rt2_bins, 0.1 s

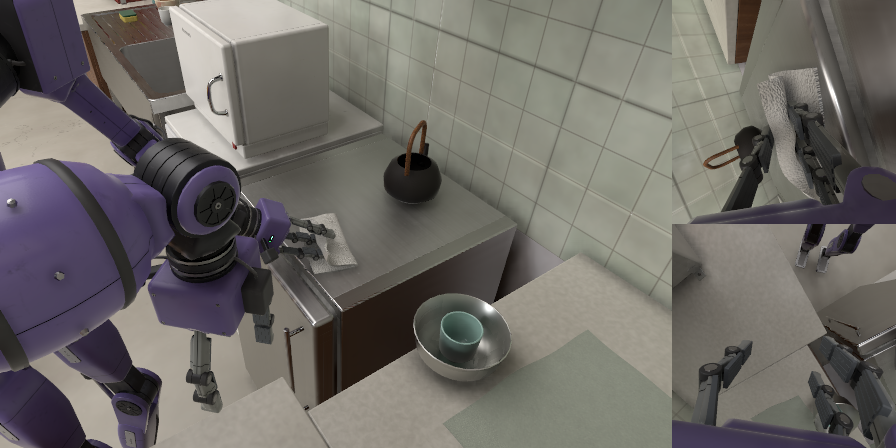R 499 -160 251, 0 0 -100, 0 100 0, 88. L 492 321 33, 75 44 -50, -43 -25 -87, 29. Camera 693 -460 728, -16 76 -63, 98 21 0

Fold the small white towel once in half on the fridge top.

0 128 128 128 128 128 128 79 126 127 129 128 128 128 196
